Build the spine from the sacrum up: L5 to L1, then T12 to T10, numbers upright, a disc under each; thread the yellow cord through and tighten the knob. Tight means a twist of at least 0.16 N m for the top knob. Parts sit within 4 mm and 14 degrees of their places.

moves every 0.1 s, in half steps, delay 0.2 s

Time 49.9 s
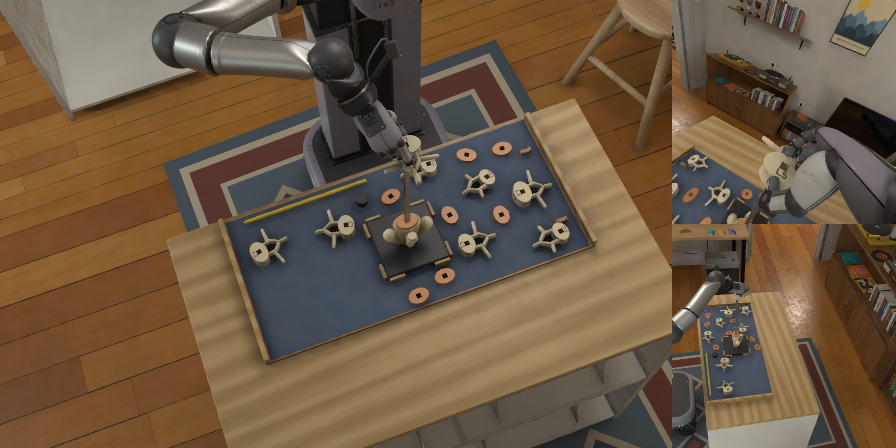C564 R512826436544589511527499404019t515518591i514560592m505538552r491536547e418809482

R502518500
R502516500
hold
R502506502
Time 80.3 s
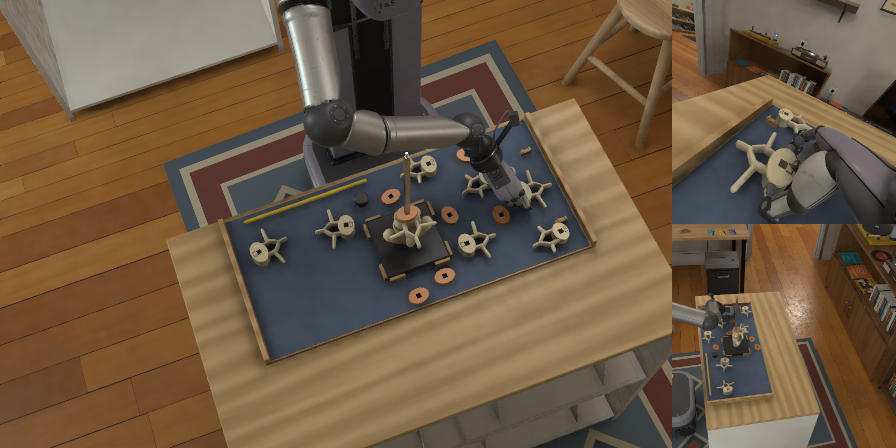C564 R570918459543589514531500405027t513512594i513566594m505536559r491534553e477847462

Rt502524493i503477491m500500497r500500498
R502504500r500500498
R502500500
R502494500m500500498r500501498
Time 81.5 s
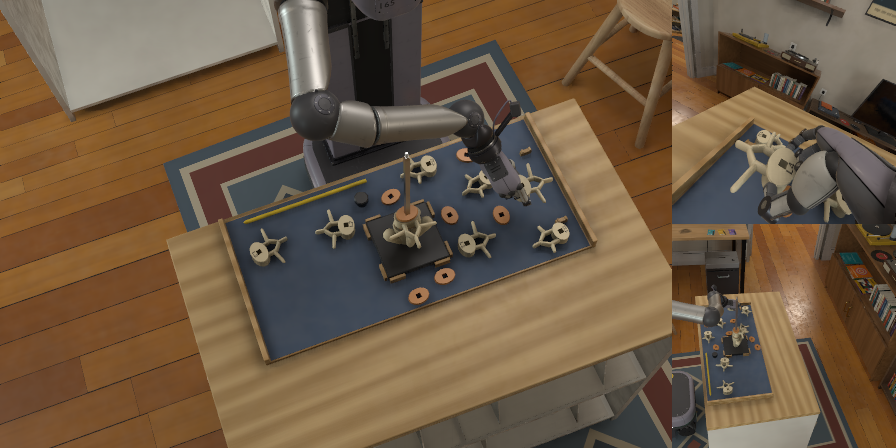C564 R566899452544589511523500403027t513512593i514566595m505537553r491536547e473835459

R448364440500554500500
R446368440500560500500e478428505
R446368438500562500500e486434508
R444366436500564500500e492436510
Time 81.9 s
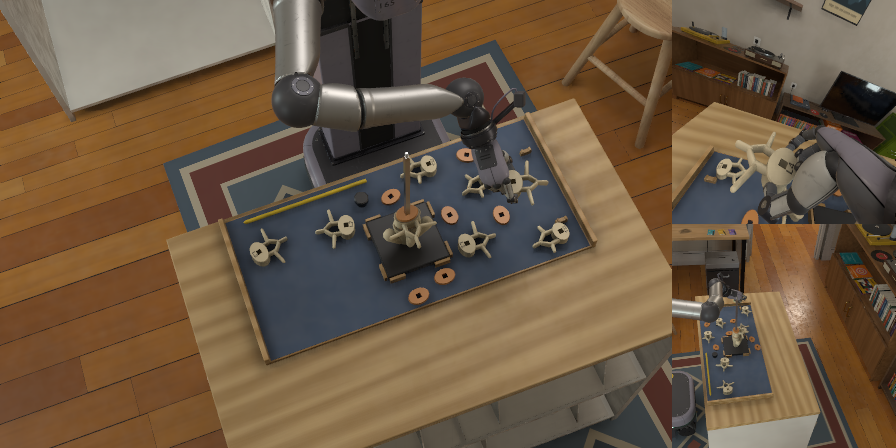C564 R559876442546589498497500400027t514512593i514566595m505537553r491536547e467822458

R444364438500566502500e498434512
R440370444500566502500e502440512
R433372454500566500500
R429372462500566500500
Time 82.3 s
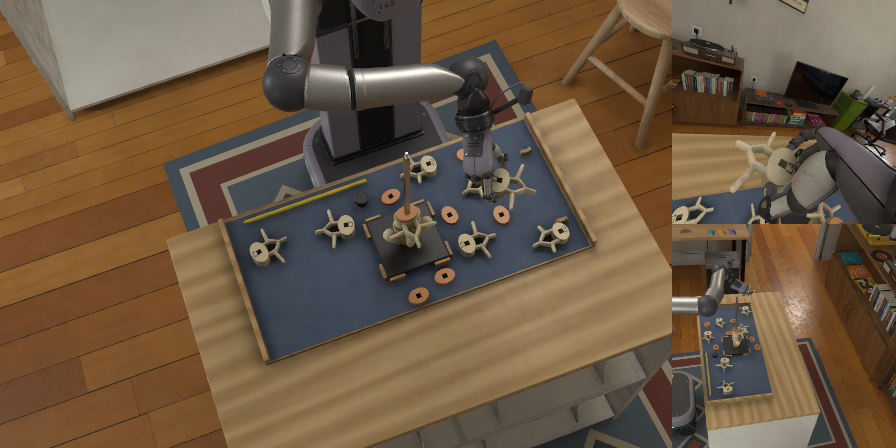C564 R550854431543589483463500407027t514512593i514566595m505537553r491536547e464812459

R419376473500564500500e493416530
R406382487500564502500e483396545
R390400506500562502500e466384561
R377424528500560500500e450388572
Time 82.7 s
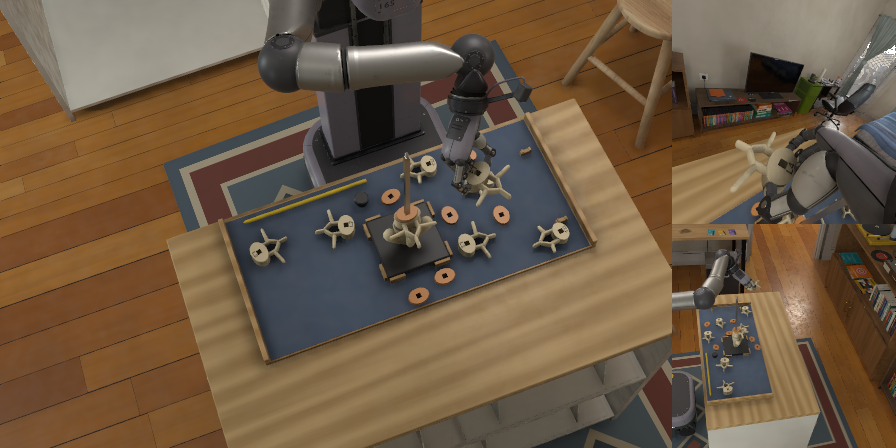C564 R538833425534589470433501426027t514512593i514566595m505537553r491536547e464802462

R376460548500554500500e441402576
R384496564500548500500e441418576
R406522569500538500500e454436569
R426534566502530502500e464456553
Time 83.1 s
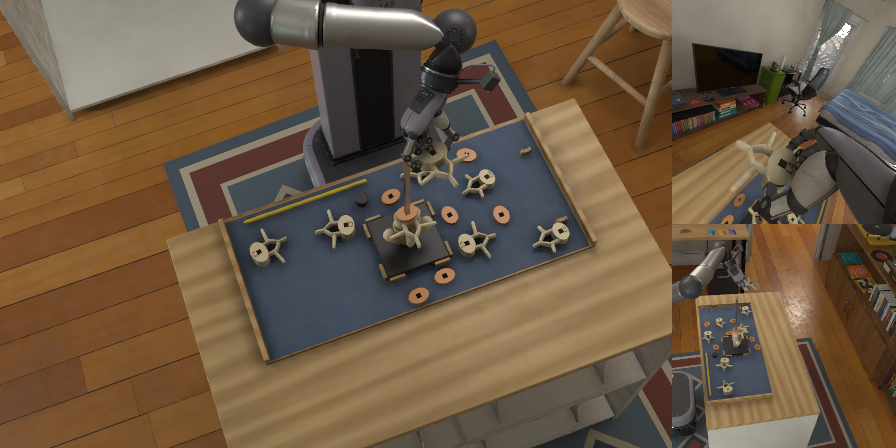C564 R519821428523589460413500450027t514512593i514566595m505537553r491536547e457784472

R450534550502522502500
R473528529
R492514514
R500508506500504500500
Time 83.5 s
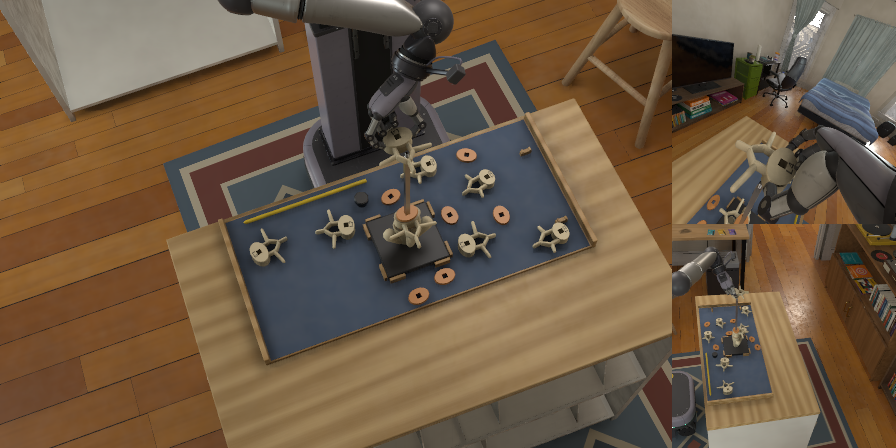C564 R507825438516589457406500465027t514512593i514566595m505537553r491536547e450776481

hold
hold
hold
hold
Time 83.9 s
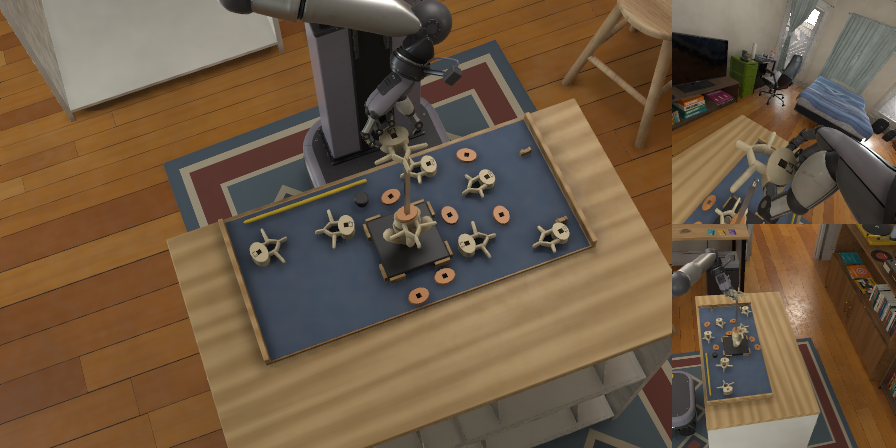C564 R506826439515589457406500467027t514512593i514566595m505537553r491536547e450776482

hold
hold
hold
R504508502
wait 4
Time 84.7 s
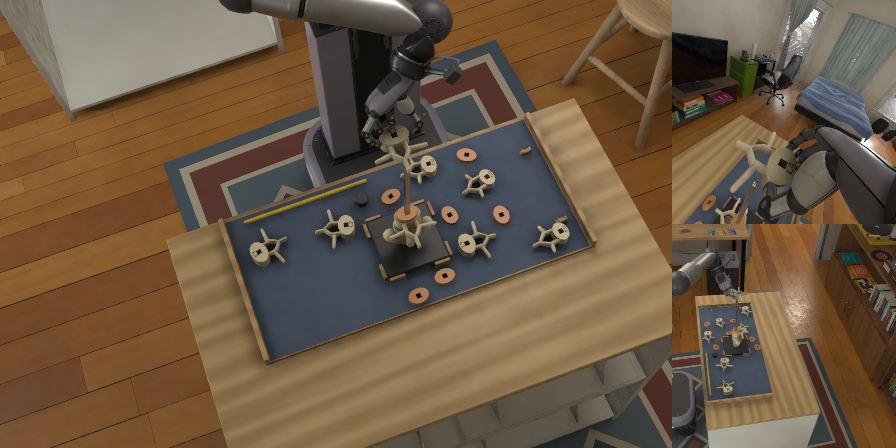C564 R506825439515589457406500467027t514512593i514566595m505537553r491536547e450776482

R504508500t504524493
R508510498
R512512496
R514512494
R514506492500502500500
R512506494
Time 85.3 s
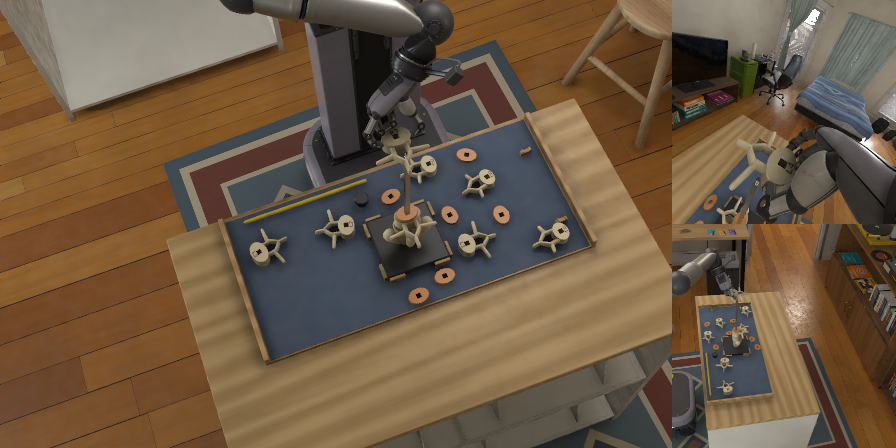C564 R507826438515589457406500467027t515512593i514566595m505537553r491536547e451776481

R512510494
R514514494500502498500
R514512492
R514512492
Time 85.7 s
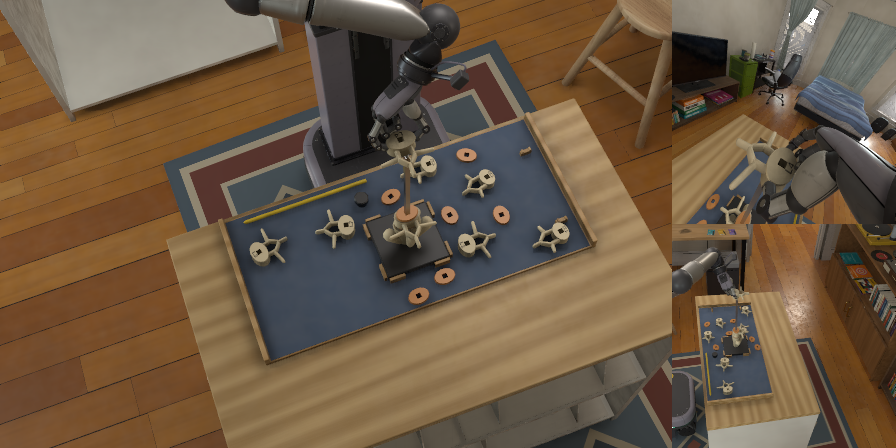C564 R509827437515589457405500468027t515512593i514566595m505537553r491536547e453776481

R512514494
R508518498
R504520500
R502522502
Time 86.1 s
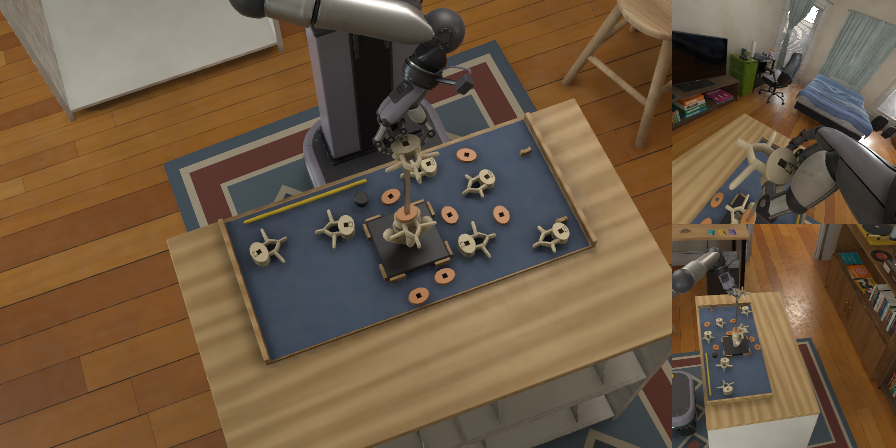C564 R511828436515589457405501469027t515512593i514566595m505537553r491536547e456776480

R502522504
R502522504
hold
hold
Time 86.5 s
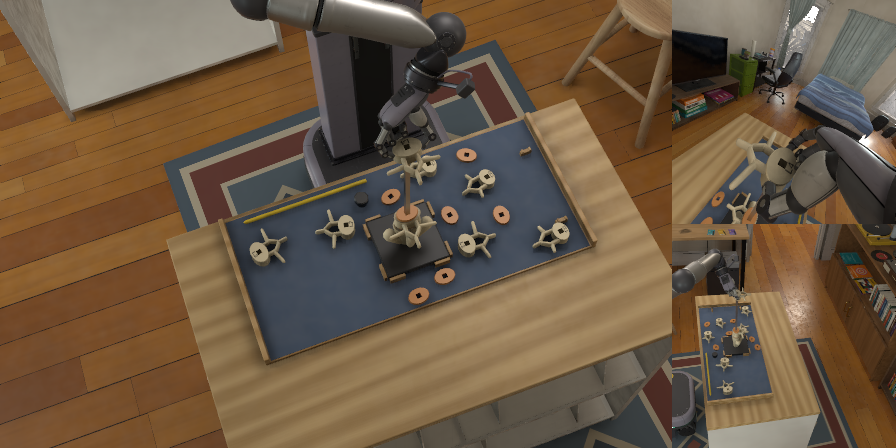C564 R511830435516589457405501469027t515512593i514566595m505537553r491536547e456777479

hold
hold
R502516502
R502528502
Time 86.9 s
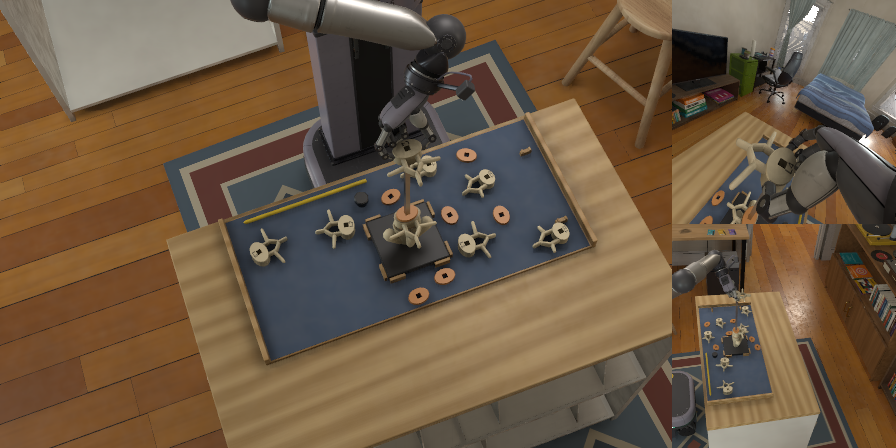C564 R511831436516589457405501469027t515512593i514566595m505537553r491536547e456777479

R502540504
R502552504
R504570502
R504590498502500500500
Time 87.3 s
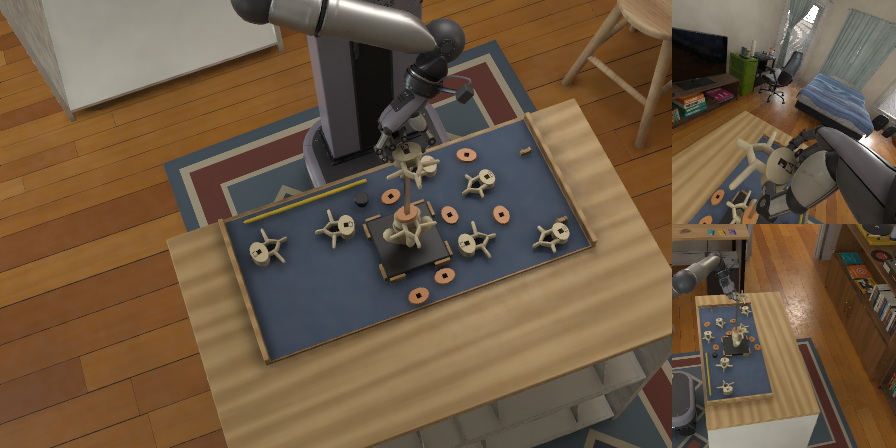C564 R511834436515589457405501469027t515512593i514566595m505537553r491536547e457778478

R502608496
R502628496
R504642498
R504648498
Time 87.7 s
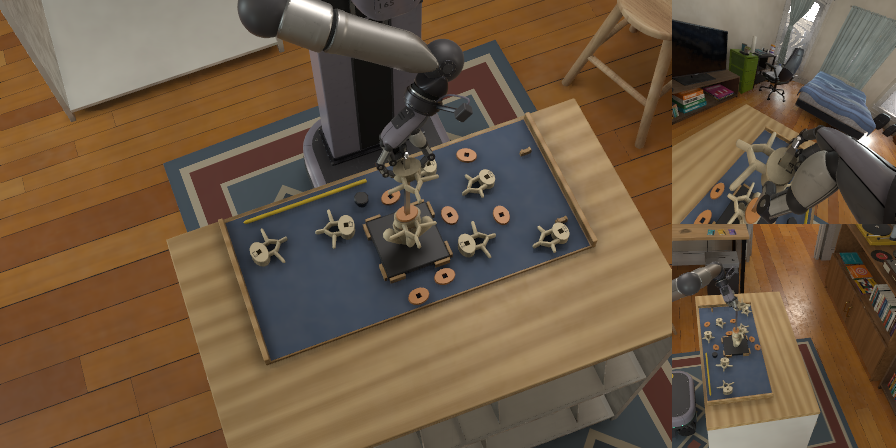C564 R511849435515589457405501469027t515512593i514566595m505537553r491536547e459782474

R502642500
R500632500
R502608502
R502584504
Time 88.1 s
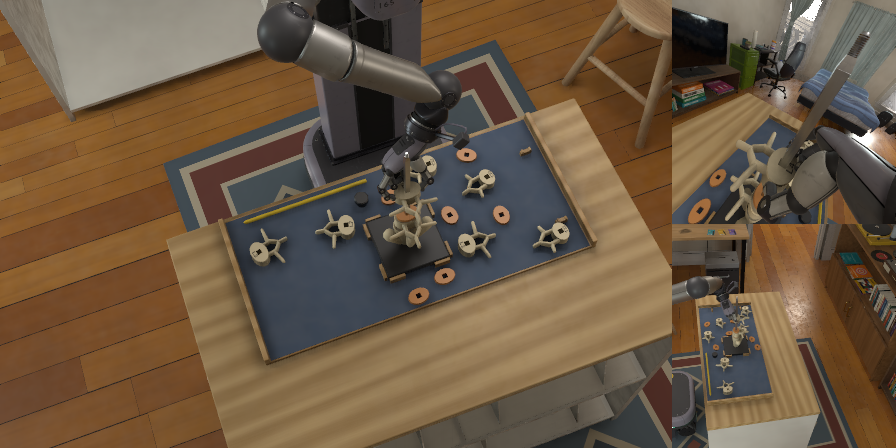C564 R511870435515589458405501469027t514512593i514566595m505537553r491536547e466790468

R502560504e517536485
R502542504
hold
hold
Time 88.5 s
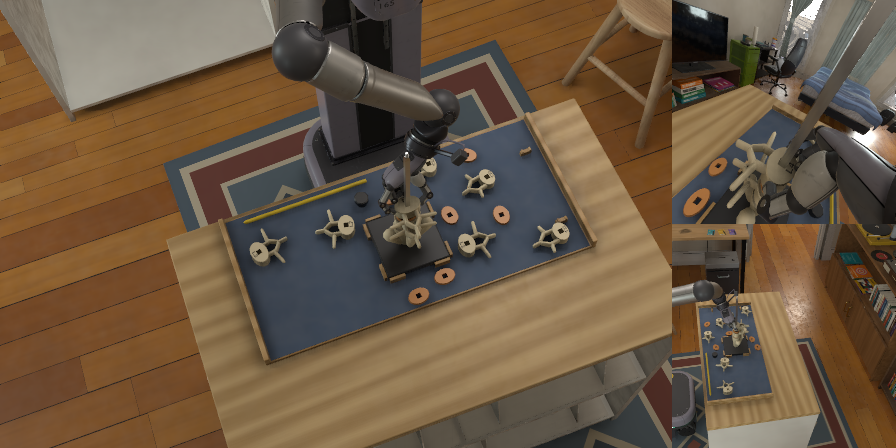C564 R511883435515589458405501469027t515512593i514567595m505537553r491536547e470797464

hold
Rt501523493i502477492
R502504502
hold
